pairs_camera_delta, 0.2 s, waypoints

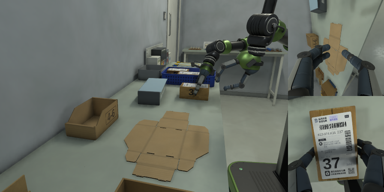R 284 -38 1186, -32 86 39, 31 -29 91, 95, tips 0 -56 145, 12 56 147, -12 56 147. L 301 -50 838, -68 63 38, 70 72 5, 29, tips 0 23 145, 12 -23 147, -12 -23 146. Base. Camera 374, -1 -95 -30

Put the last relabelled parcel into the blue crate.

R: position x=+0 y=+2 z=+1 rotation rx=-0.1 ry=-0.1 rz=+0.1 grip=-11 thumb thumb_x=+0 thumb_y=+7 thumb_z=+0 index index_x=+0 index_y=-6 index_z=+0 middle middle_x=+0 middle_y=-6 middle_z=+0 | L: position x=+0 y=+0 z=+0 grip=+1 thumb thumb_x=+0 thumb_y=+0 thumb_z=+0 index index_x=+0 index_y=+0 index_z=+0 middle middle_x=+0 middle_y=+0 middle_z=+0 | base forward=+0 left=+0 turn_left=+0.0
